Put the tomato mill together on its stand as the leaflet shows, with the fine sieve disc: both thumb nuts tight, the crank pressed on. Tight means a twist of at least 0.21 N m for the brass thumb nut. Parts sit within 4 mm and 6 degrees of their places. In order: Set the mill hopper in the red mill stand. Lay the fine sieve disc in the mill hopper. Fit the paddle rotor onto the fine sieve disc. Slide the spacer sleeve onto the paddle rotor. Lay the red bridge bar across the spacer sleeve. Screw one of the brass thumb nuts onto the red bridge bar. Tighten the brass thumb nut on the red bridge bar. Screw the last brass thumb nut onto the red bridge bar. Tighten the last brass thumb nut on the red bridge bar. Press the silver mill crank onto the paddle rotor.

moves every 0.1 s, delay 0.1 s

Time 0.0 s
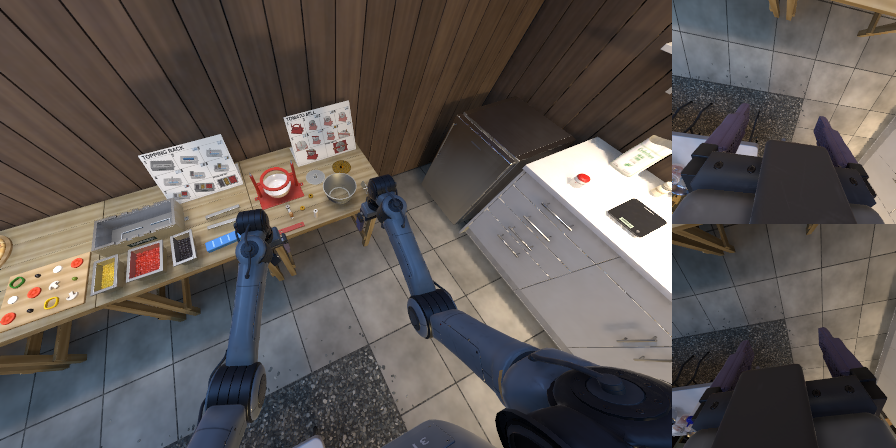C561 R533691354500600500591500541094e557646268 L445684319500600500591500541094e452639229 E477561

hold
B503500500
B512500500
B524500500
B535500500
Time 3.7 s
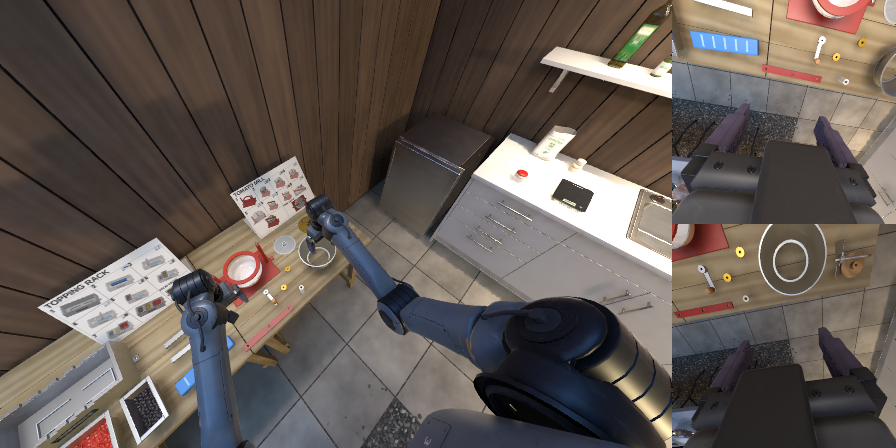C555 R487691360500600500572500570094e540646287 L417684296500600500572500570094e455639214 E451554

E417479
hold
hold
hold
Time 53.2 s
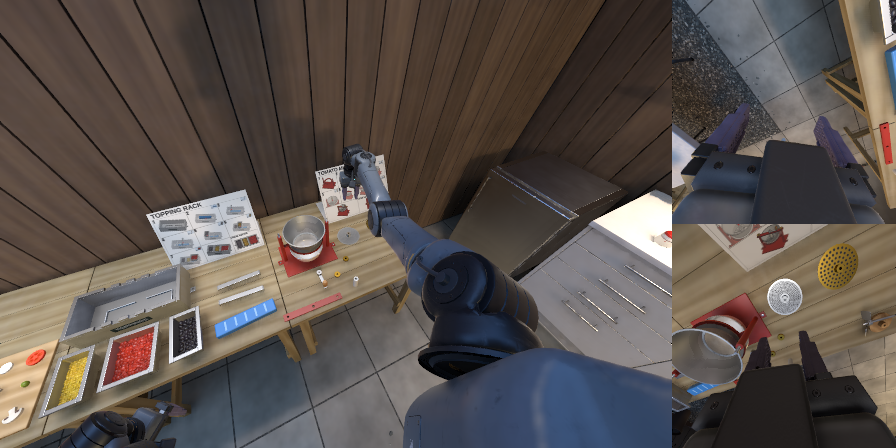C548 R517670447500600500599501516042e536612359 L400686247500600500527500596094e473641195 E426548

hold
hold
hold
R501501500
R501501499
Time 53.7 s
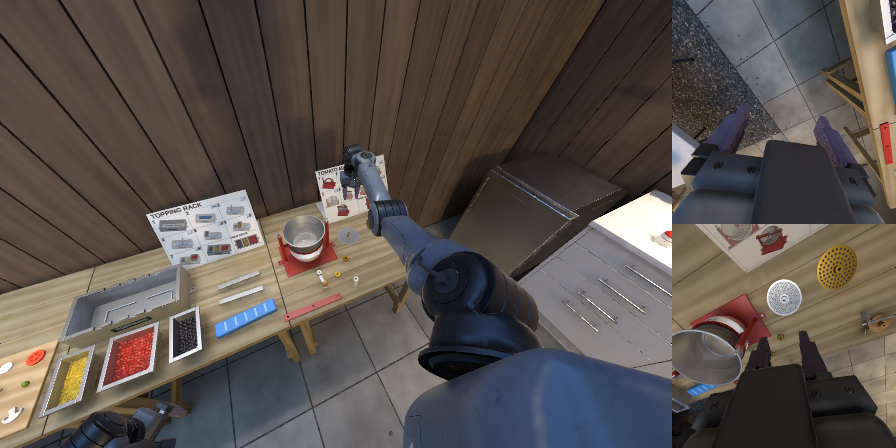C548 R517670447500600500599500517042e536611360 L400686247500600500527500596094e473641195 E426548

hold
hold
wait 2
R500502500 L500503500
R500507500e501505502 L500507500e500508500
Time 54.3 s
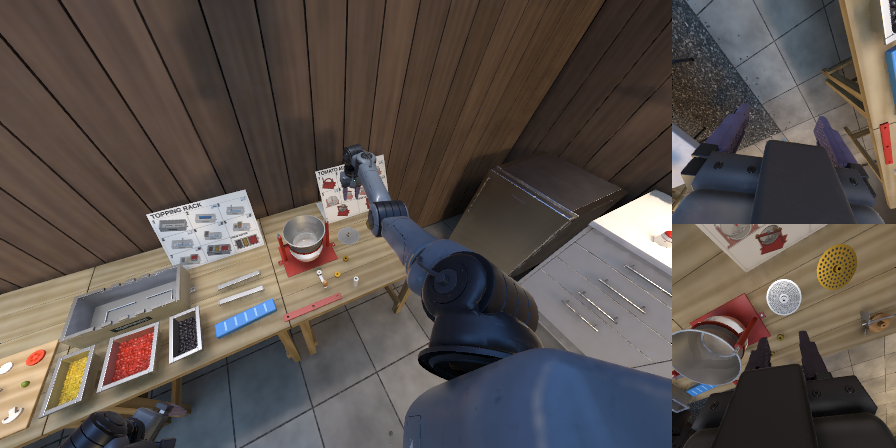C548 R517670447500600500599500517042e537612359 L400686247500600500527500596094e473641195 E426548

R500512500e501512502 L500512500e500514500
R500517500e500518500 L501517500e500518500
R500520500e500519500 L500520500e500519500
R500525500e501519500 L500525500e501520500
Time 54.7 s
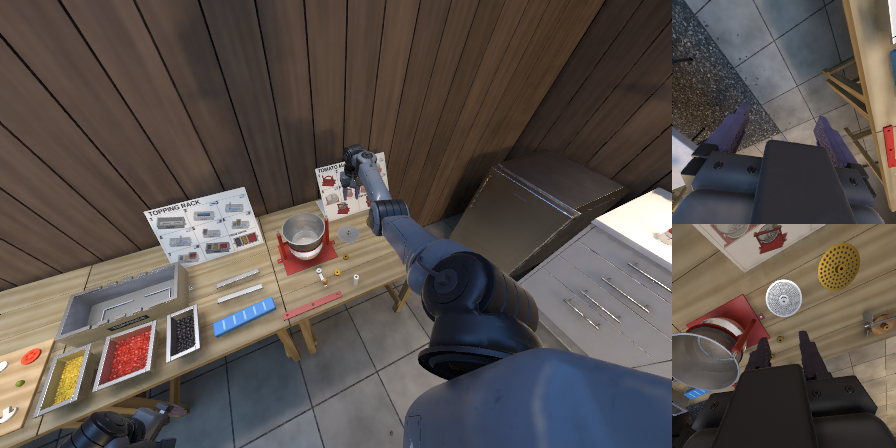C548 R512668448500600500599500517042e532610361 L395684248500600500527500596094e468640196 E426548

R500524500e501519501 L500524500e501520500
R500521500e500520500 L500521500e500520500
R500519501e500520500 L500519500e500520500
R500519500e500520500 L500519500e500520500
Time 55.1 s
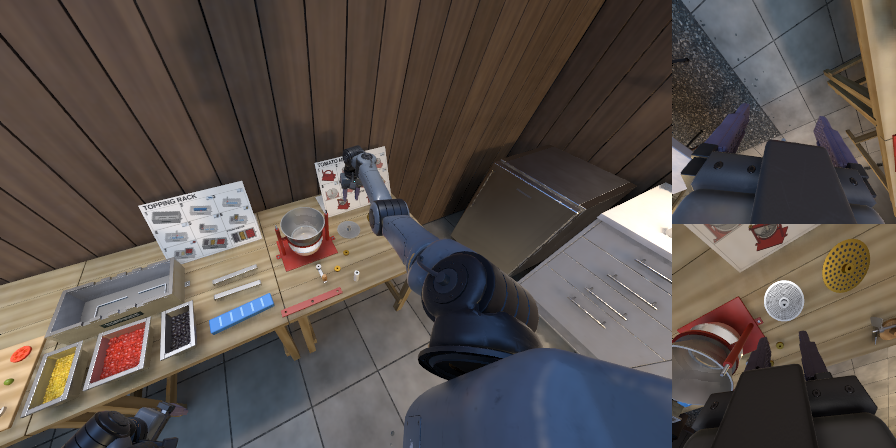C548 R519675441500600500599500516042e539616354 L400692243500600500528500596094e474646190 E426548

R500520500e500520500 L500520500e500520500
R500520500e500520500 L500520500e500520500
R500520500e500520500 L500520500e500520500
R500520500e500520500 L500521500e500520500
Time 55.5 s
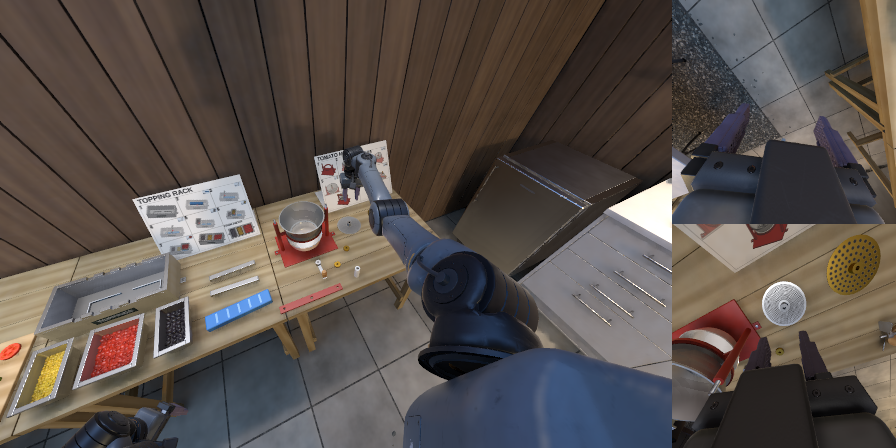C548 R514675442500600500599500516042e533614355 L394691244500600500528500596094e467645191 E426548

R500520500e500520500 L500520500e500520500
R500520500e500520500 L500519500e500520500
R500519500e500520500 L500518500e500520500
R500519500e500520500 L500519500e500520500
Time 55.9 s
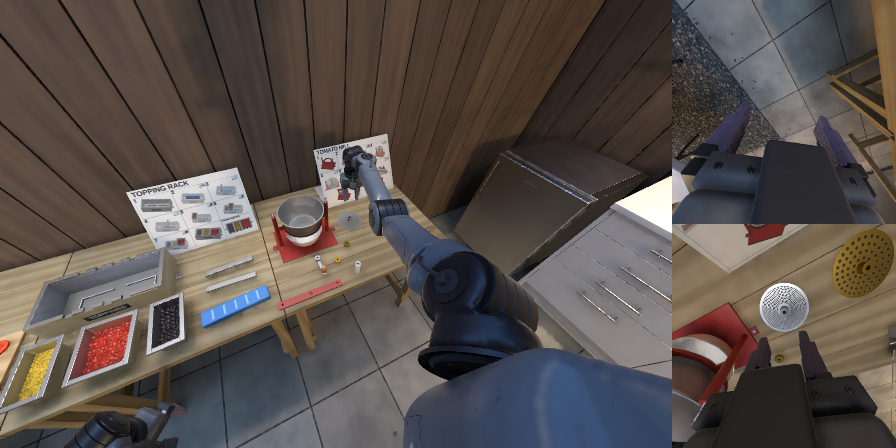C549 R515673441500600500599500516042e534612354 L396689243500600500528500596094e470642190 E426548

R500520500e500521500 L500520500e500520500
R500521500e500520500 L500521500e500520500
R500521500e500520500 L500521500e500520500
R500519500e500520500 L500520500e500520500
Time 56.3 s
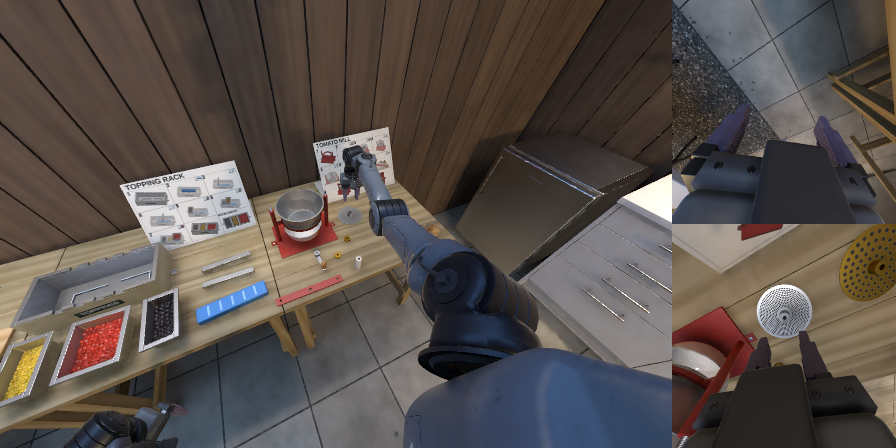C547 R518672445500600500599500516042e537611358 L399689246500600500528500596094e472642194 E426548

R500519500e500520500 L500519500e500520500
R500519500e500520500 L500519500e500520500
R500518500e500520500 L500517500e500520500
R500514500e500521500 L500514500e499520500
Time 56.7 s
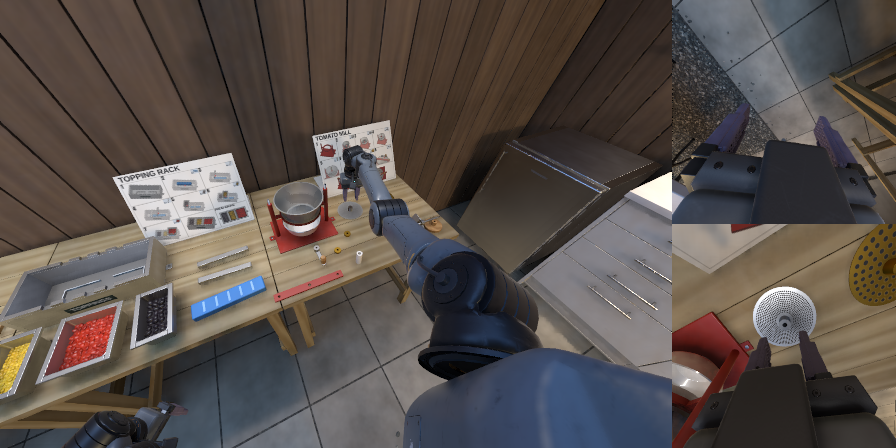C548 R516670443500600500599500517042e536610356 L398687243500600500527500596094e472640191 E426548

R500510500e500515500 L500510500e499514500
L500505500
hold
hold
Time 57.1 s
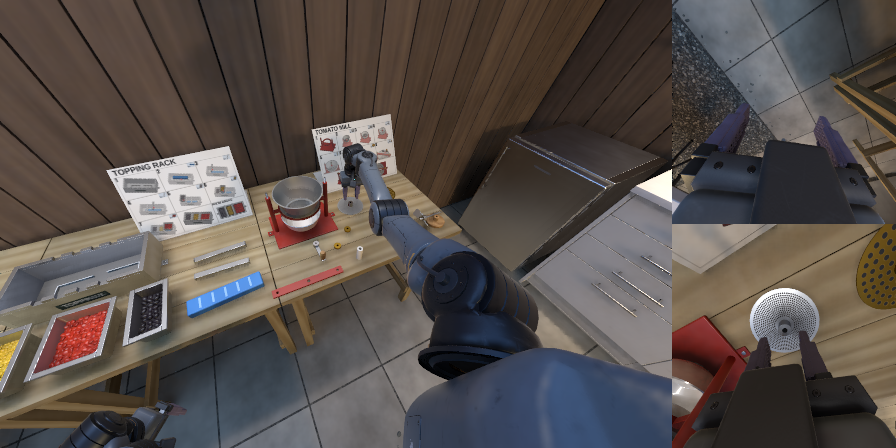C548 R519668443500600500598500518042e540609356 L404684242500600500526500597094e478639191 E426548

hold
hold
hold
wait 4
R500504501
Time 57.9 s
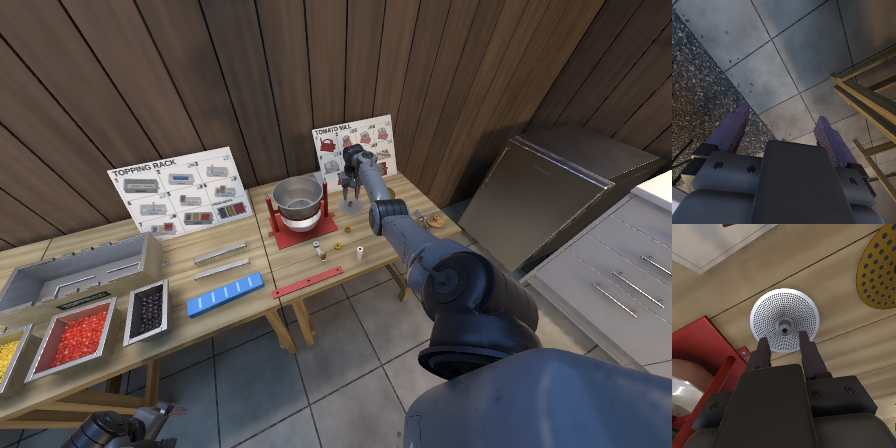C548 R519669443500600500598500518042e540609356 L404685242500600500526500597094e478639191 E426548

R500507501500501499503
R501509501
R501511502501500500497
R500513502
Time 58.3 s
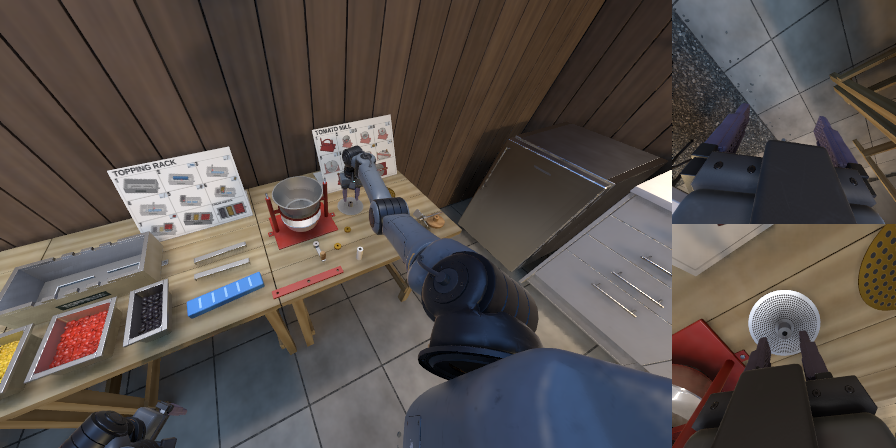C548 R519671443501600500599499517045e540608357 L404685242500600500526500597094e478639191 E426548

R500513501500500500492
R500513501
R500513501
R500511500
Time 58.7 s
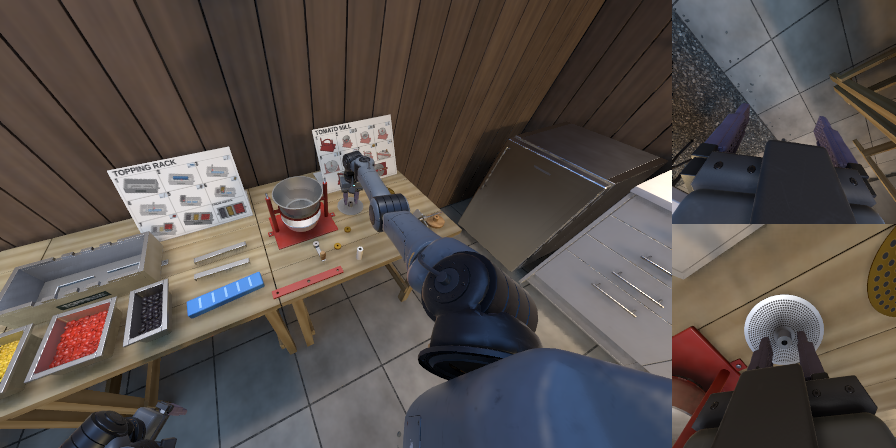C548 R520677444500600500599500517037e540606358 L404685242500600500526500597094e478639191 E426548

R500507500
R501504500
R500501500500500500503
R500500500
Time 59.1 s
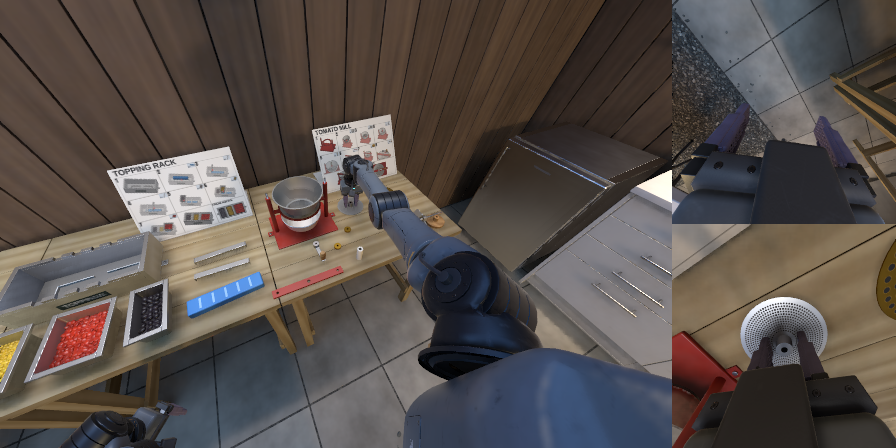C548 R520681444500600500599500517037e540605358 L404685242500600500526500597094e478639191 E426548

hold
hold
R500500500500500500503
R500500500500500500496
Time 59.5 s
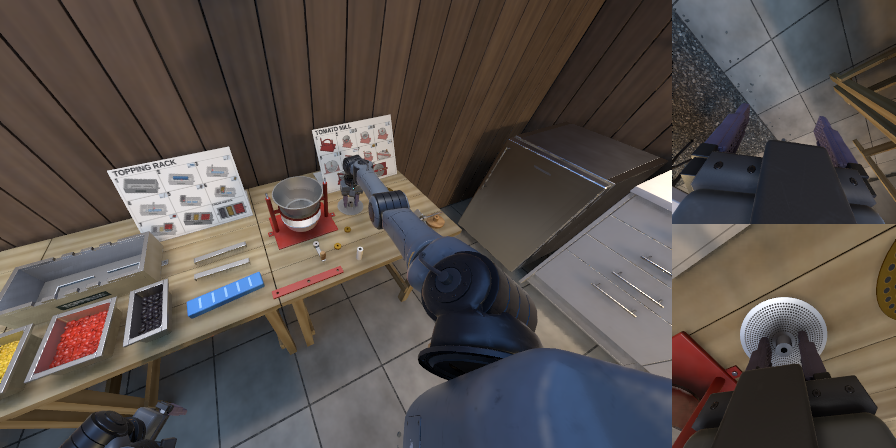C548 R520681444500600500599500517040e540604358 L404685242500600500526500597094e478639191 E426548

hold
hold
R500500500500500500506
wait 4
R500500500500500500464
hold
hold
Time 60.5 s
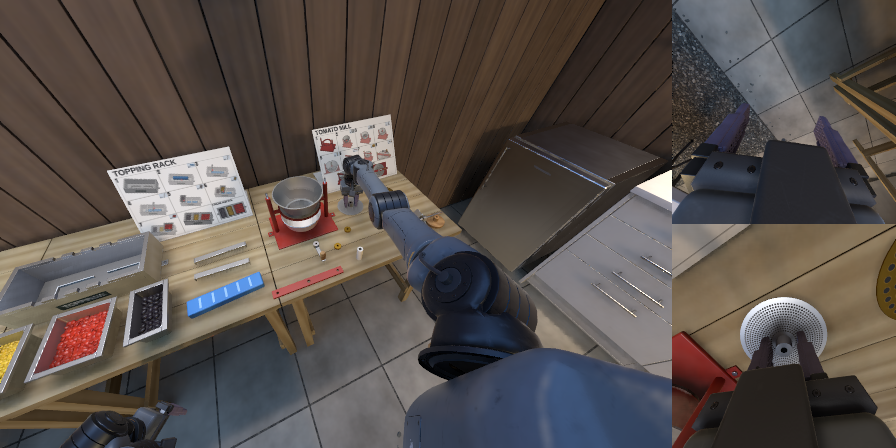C548 R520681444500600500599500517036e540604358 L404685242500600500526500597094e478639191 E426548

hold
hold
hold
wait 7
R500498500
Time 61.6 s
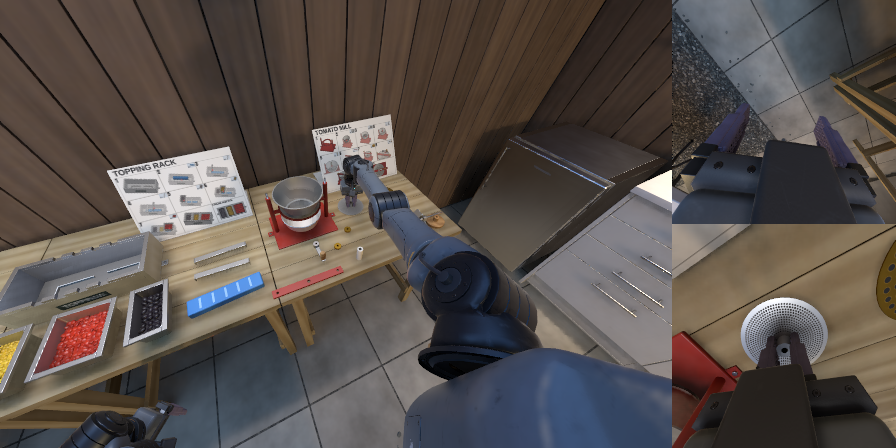C548 R520681444500600500599500517020e540604358 L404685242500600500526500597094e478639191 E426548

R500495500
R500492500
R500490500
R499488501
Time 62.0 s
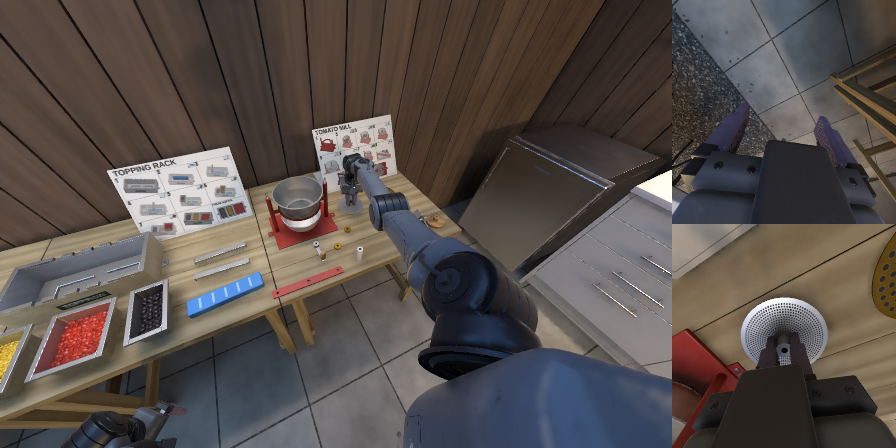C548 R520678444500600500599500517020e540606358 L404685242500600500526500597094e478639191 E426548

R500488500
R500491500
R500495500
R500497500
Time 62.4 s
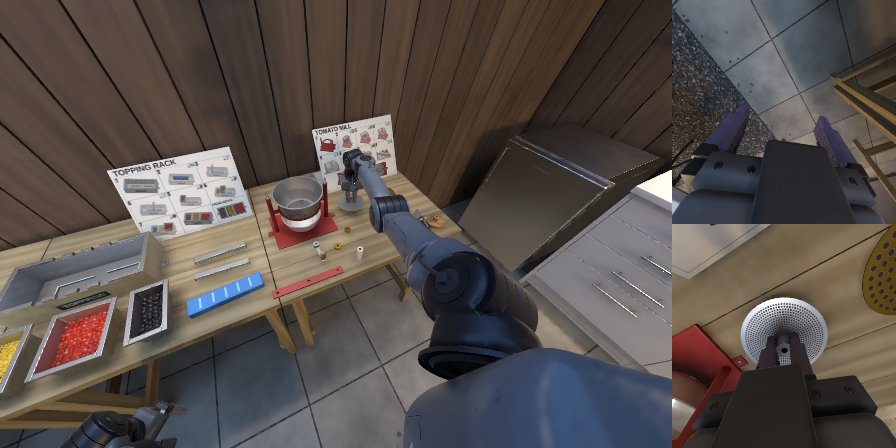C548 R520674444500600500599500517020e540607357 L404685242500600500526500597094e478639191 E426548

R500498500
hold
hold
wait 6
R500496500 L500497500
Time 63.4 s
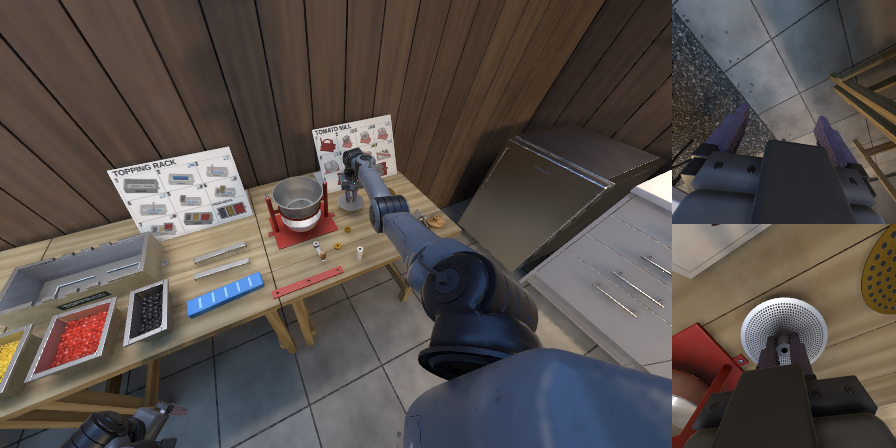C548 R520673444500600500599500517020e540607357 L404685242500600500526500597094e478639191 E426548

R500490500e501492500 L500491500e500492500
R500484500e500482500 L499484500e500483500
R500478501e500478500 L499478501e500478500
R499475501e500480500 L500474501e499479500
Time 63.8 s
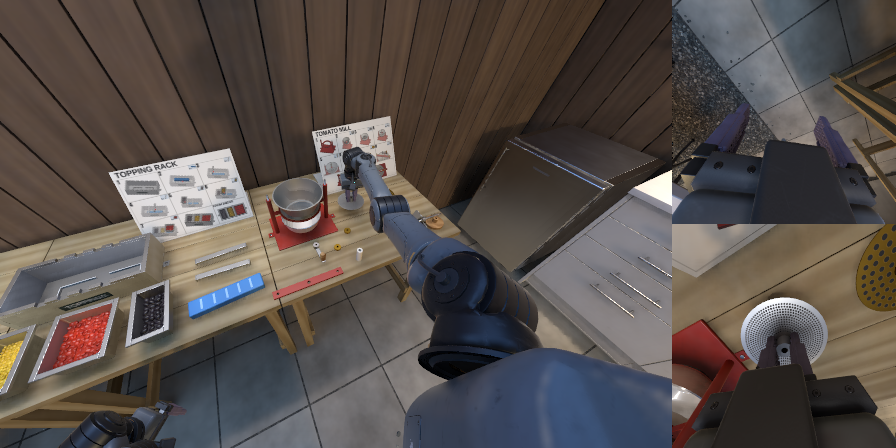C548 R519674438500600500599500515020e537609351 L398686239500600500528500596094e471641186 E426548

R500477500e500482500 L500477500e499481500
R500480499e500482500 L500480499e500481500
R500481499e500481500 L500481500e500480500
R500480500e500480500 L500481500e500480500
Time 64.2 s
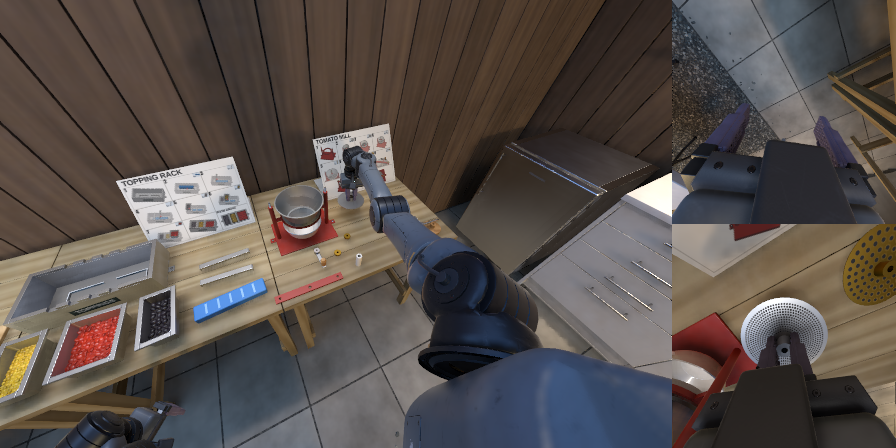C548 R516672446500600500599500515020e535608359 L396683247500600500528500596094e469640194 E426548

R500480501e500480500 L500481500e500480500
R500479501e500480500 L500480500e500480500
R500480500e500480500 L500480500e500480500
R500480500e501480500 L500480501e500480500
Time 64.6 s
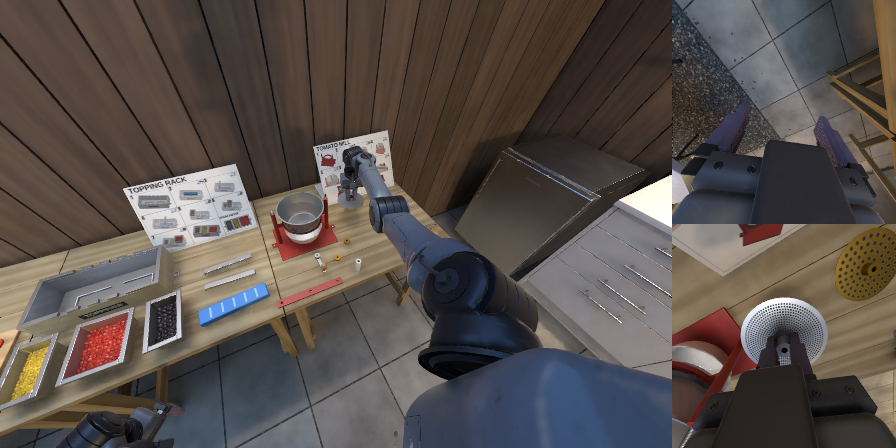C548 R517673444500600500599500515020e535609357 L397685245500600500528500596094e469641192 E426548

R500481500e501480500 L500481501e500480500
R501482500e500481500 L500482500e501481500
R500485500e500480500 L500485500e501481500
R500491500e500484500 L500491500e501486500
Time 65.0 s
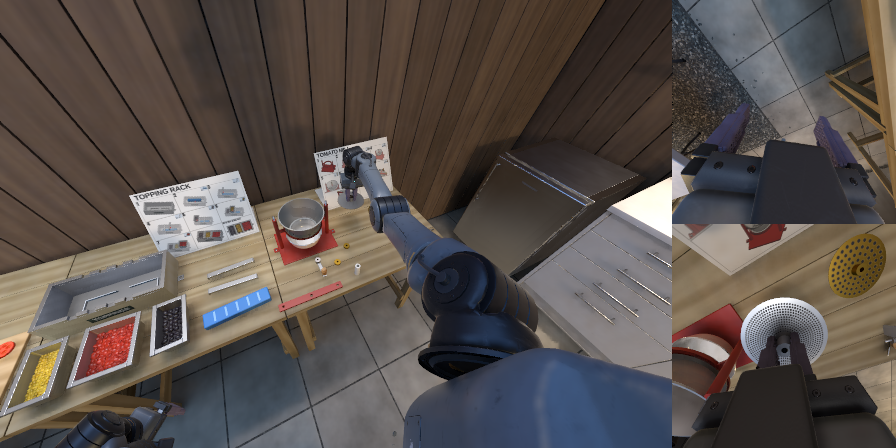C548 R516668444500600500599500514020e534605357 L395680245500600500529500596094e467636192 E426548

hold
hold
hold
hold
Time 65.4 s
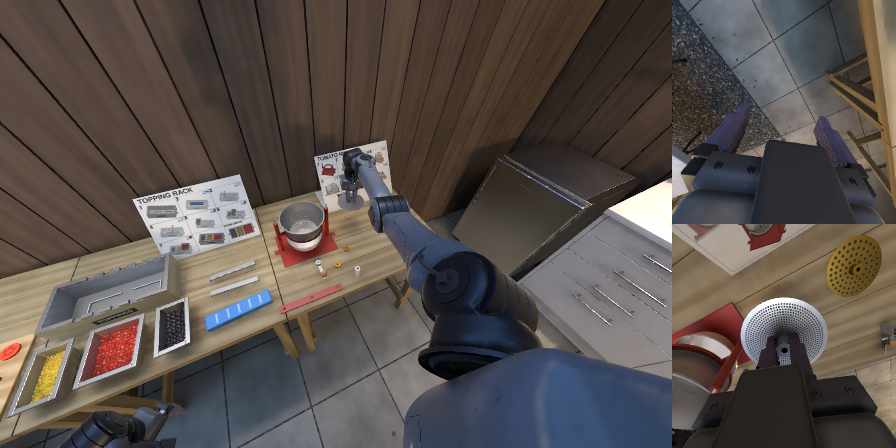C548 R514677443500600500599500515020e533611356 L394689244500600500528500596094e467643191 E426548

R499494500 L500500500
R499487500
R498481499
R496476498
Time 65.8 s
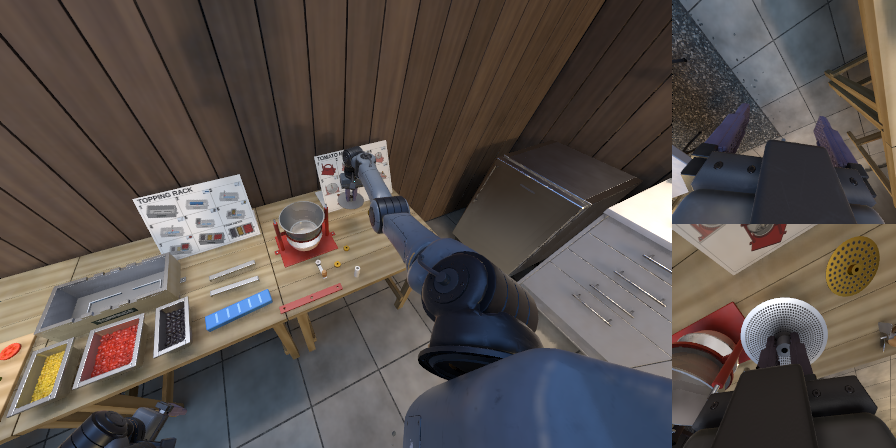C548 R514674443500600500599500515020e533612356 L394689244500600500528500596094e467643191 E426548

R490472495500498500500
R484471491500497500500
R476477486500496500500
R471484483499495500500
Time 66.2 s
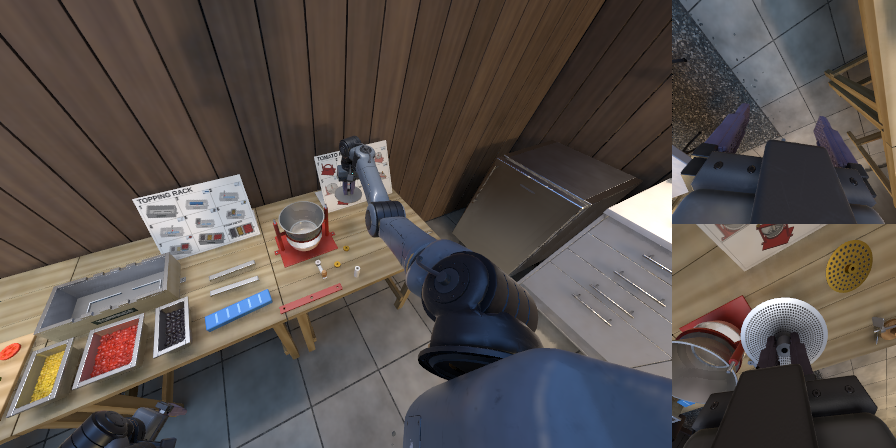C548 R510662440500600501598500517020e530615354 L394689244500600500528500596094e467643191 E426548

R467491481499495500500
R466496481500495500500
R466500481500495500500
R466501482500495500500
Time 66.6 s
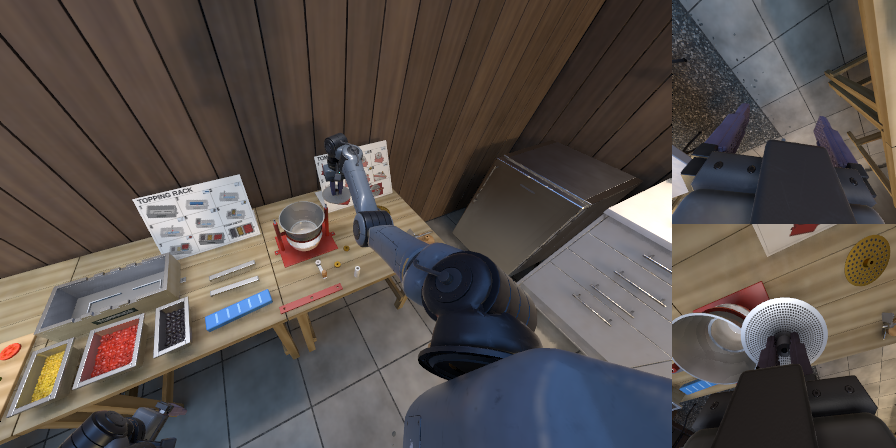C548 R496658432501600501597499525020e521620349 L394689244500600500528500596094e467643191 E426548

R466500483499496500500
R466499483499497501500
R465500483
R465502482500499500500
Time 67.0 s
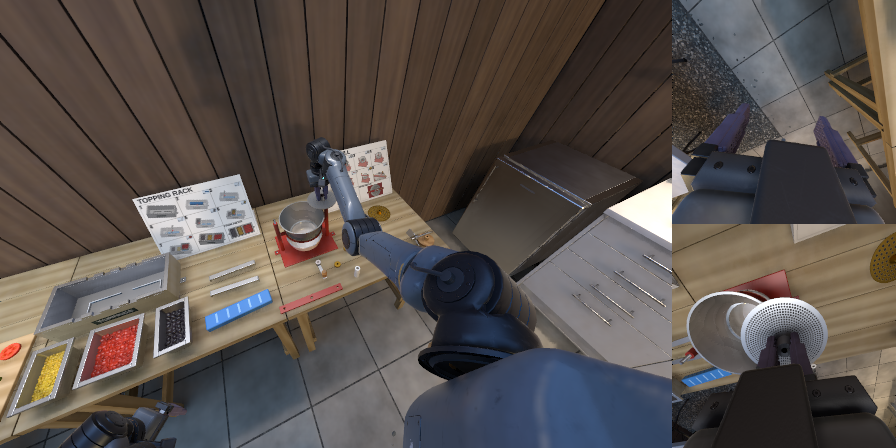C548 R478658423500600500595500531020e512622343 L394689244500600500528500596094e467643191 E426548

R468506483
R470512484
R475521487
R482529491
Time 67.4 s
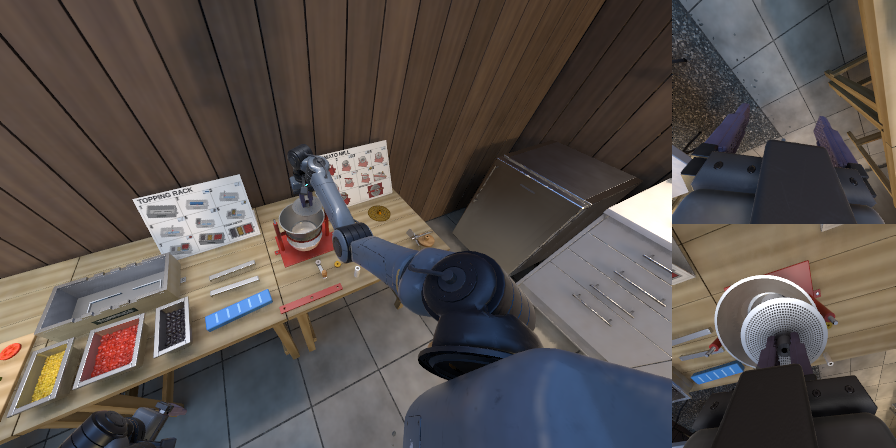C548 R466661417500600500595500532020e508623340 L394689244500600500528500596094e467643191 E426548

R490530495
R495526498
R498520499
R499514500
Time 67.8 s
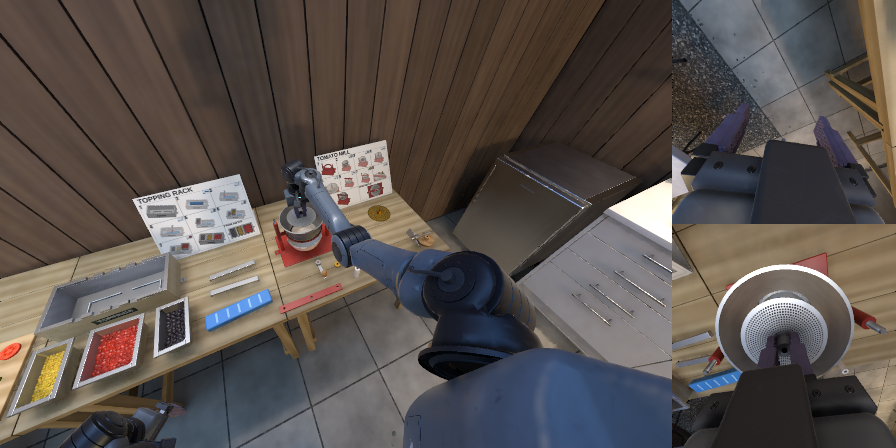C548 R460674414500600500595500532020e508625339 L394689244500600500528500596094e467643191 E426548

R500507500
hold
hold
hold
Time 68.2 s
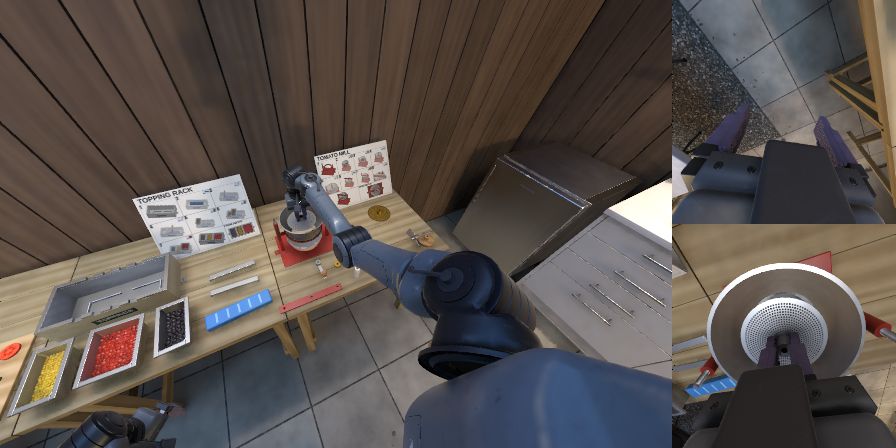C548 R460677414500600500595500532020e508625339 L394689244500600500528500596094e467643191 E426548

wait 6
R500502500
R500504500
R500505500
R501507500
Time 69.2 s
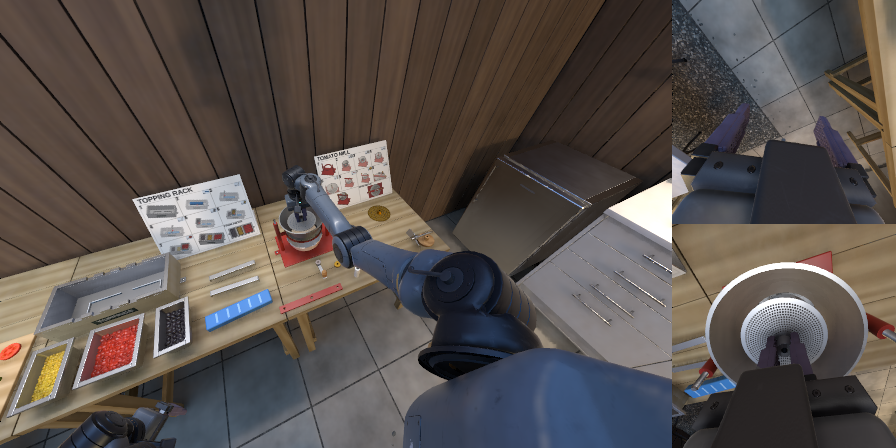C548 R460679414500600500595500532020e509625339 L394689244500600500528500596094e467643191 E426548

R501510499
R501512499
R500512499
R500512500
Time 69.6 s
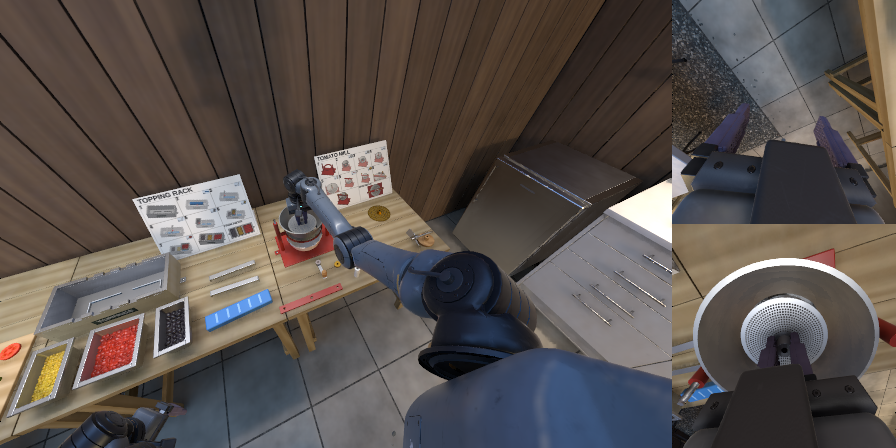C548 R460683413500600500595500532020e509626339 L394689244500600500528500596094e467643191 E426548

R501512501e503498503
R501511501
R500511500
R499512499
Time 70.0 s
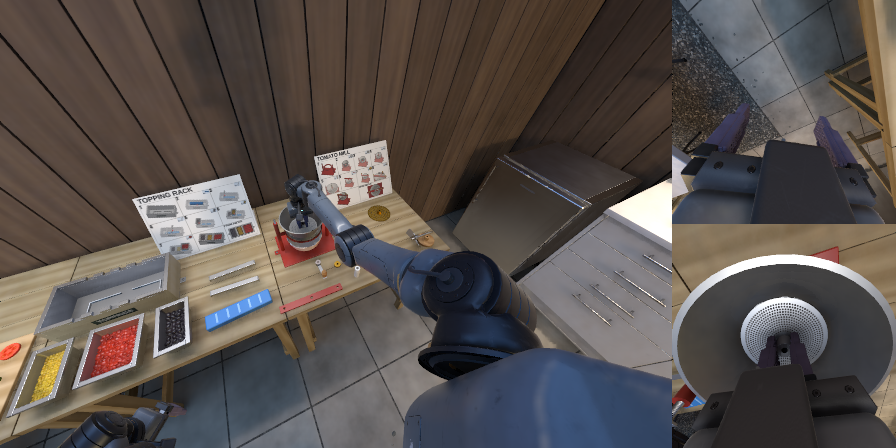C548 R460689414500600500595500532020e510625340 L394689244500600500528500596094e467643191 E426548

R500510499
R500508500
R500506500
R500504500
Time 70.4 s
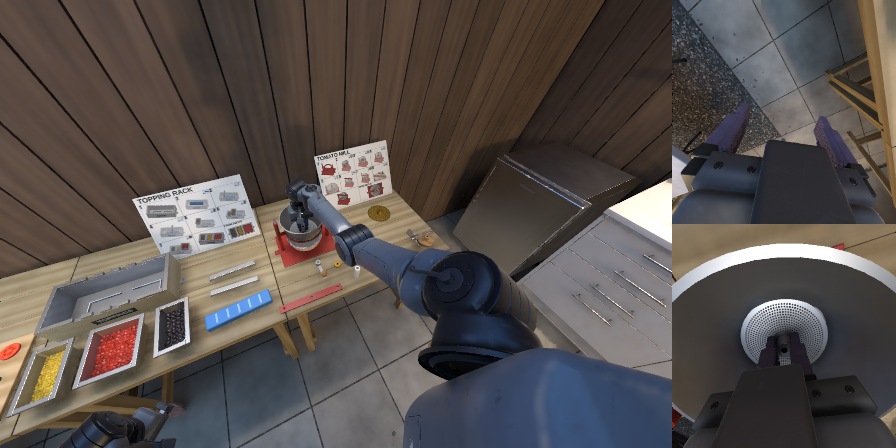C548 R460693413500600500595500532020e510625340 L394689244500600500528500596094e467643191 E426548

hold
hold
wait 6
R499500501
R499501501
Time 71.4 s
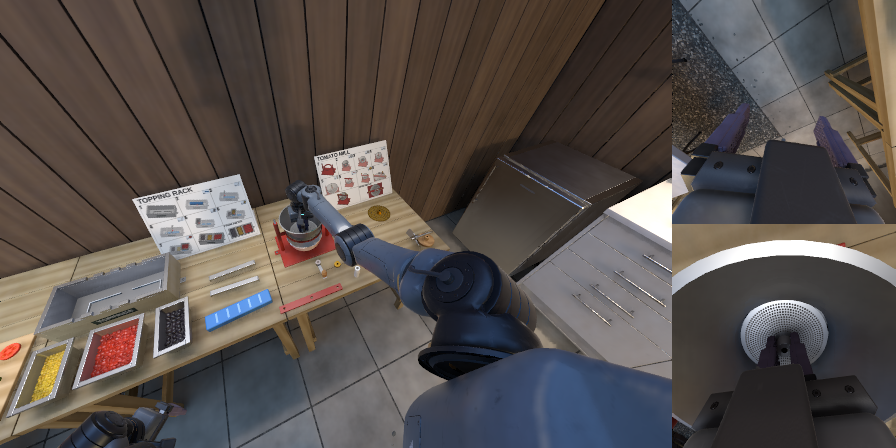C548 R460694413500600500595500532020e510625340 L394689244500600500528500596094e467643191 E426548

hold
hold
R500500500500500500516
hold
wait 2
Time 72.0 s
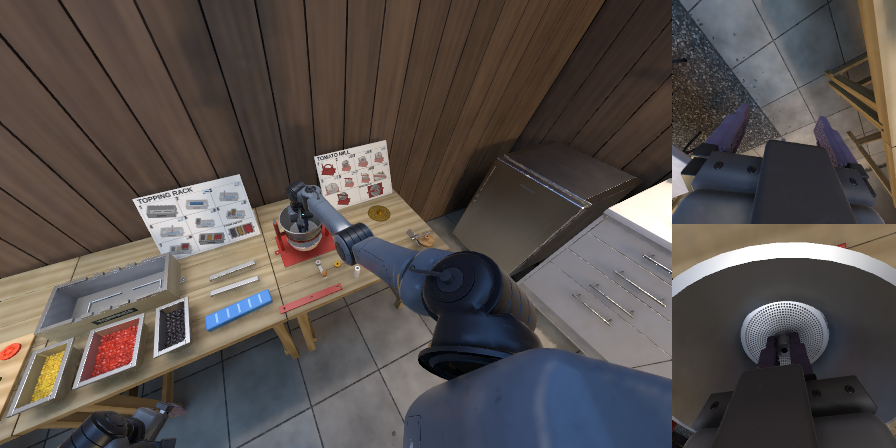C548 R460694413500600500595500532020e510624340 L394689244500600500528500596094e467643191 E426548

hold
hold
hold
hold
R500494500
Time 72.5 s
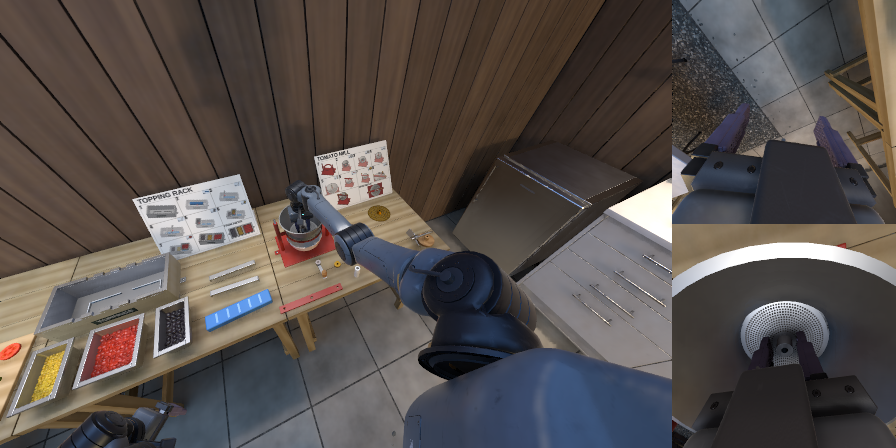C548 R460694413500600500595500532036e510624340 L394689244500600500528500596094e467643191 E426548

R500488500
R501482500
R501477500
R500475500
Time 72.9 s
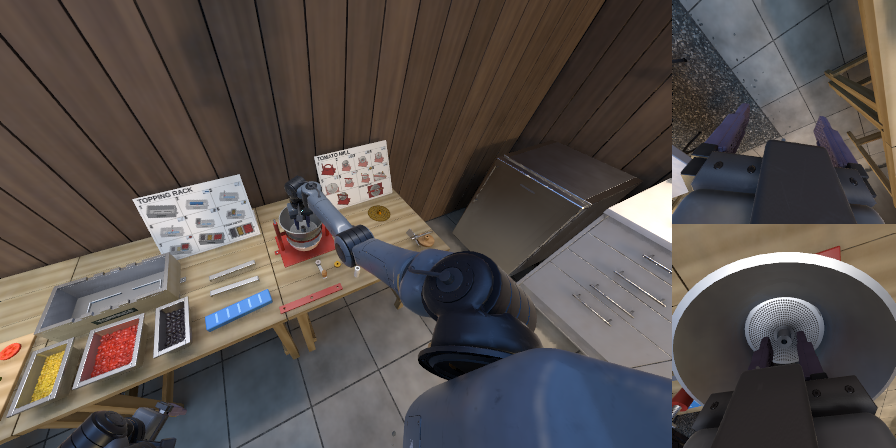C548 R460688413500600500595500532036e510625340 L394689244500600500528500596094e467643191 E426548

R499476500500500500500
R500480500
R500485499
R500492499
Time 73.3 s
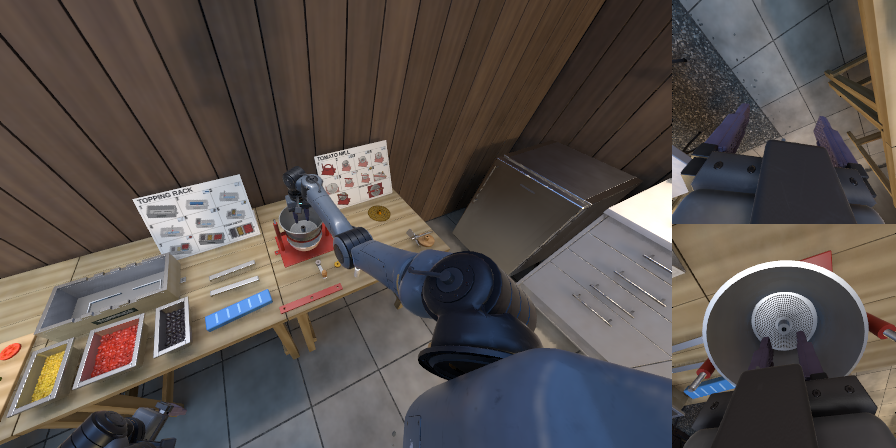C548 R460678413500600500595500532036e509626339 L394689244500600500528500596094e467643191 E426548

hold
hold
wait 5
R500493500
R502485500500501500500
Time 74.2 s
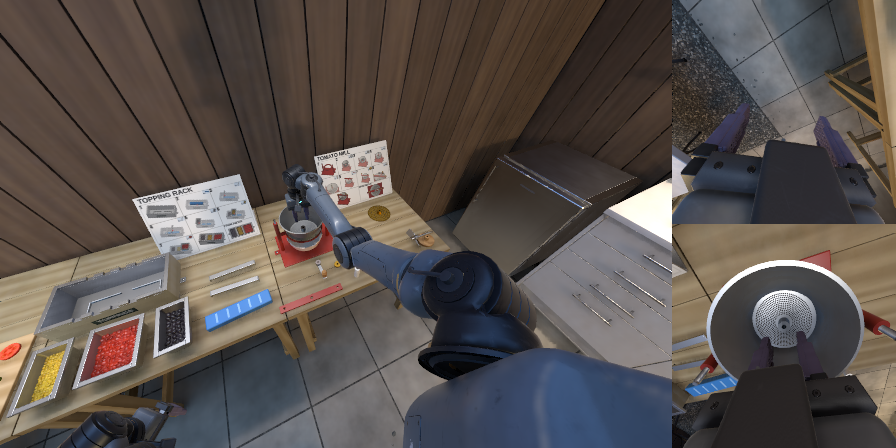C548 R460677413500600500595500532036e509626338 L394689244500600500528500596094e467643191 E426548

R507479501501502501500
R514475502502503501503
R527476502503506502500
R538481503504509503500
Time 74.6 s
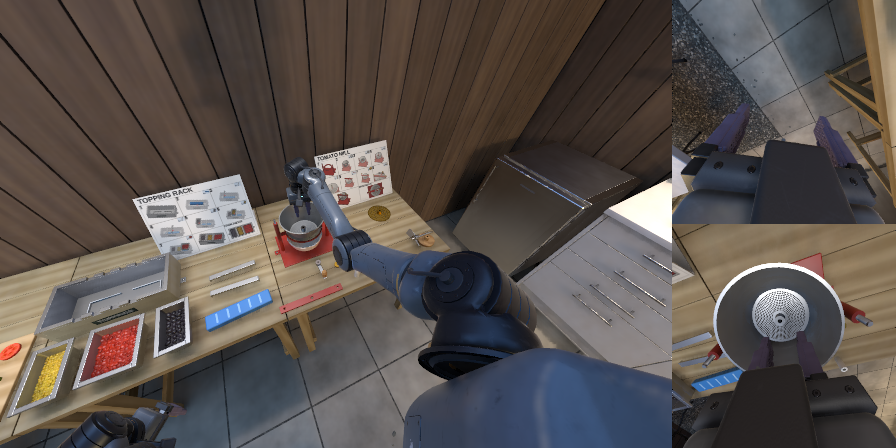C548 R463668414499600502596501529036e509628337 L394689244500600500528500596094e467643191 E426548

R545489503505511503500
R548496503505512503497
R548500504505512503500
R548502505504512503493e515514490
